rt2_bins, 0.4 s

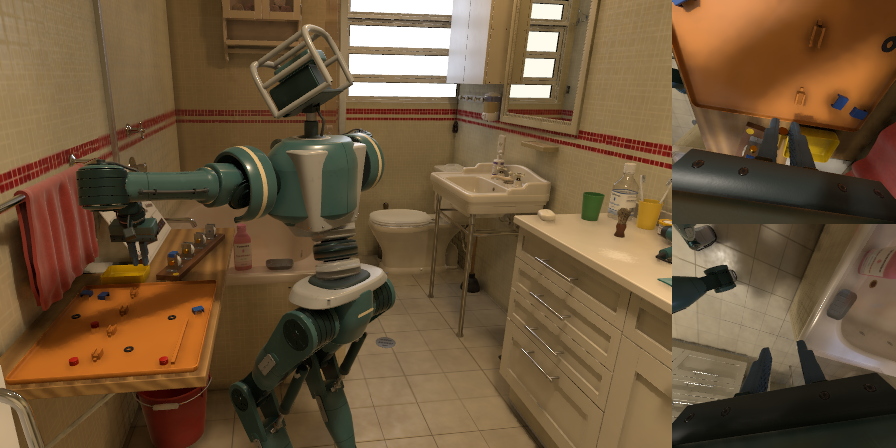R 400 -255 143, -2 -20 -98, 100 -9 0, 36. L 326 360 106, 15 -14 -98, 68 73 0, 15. Base. Camera -860 873 590, 64 -70 -30, -74 -68 2

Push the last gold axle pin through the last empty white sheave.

0 128 128 128 128 128 128 172 175 71 132 128 129 118 235 128 128 128
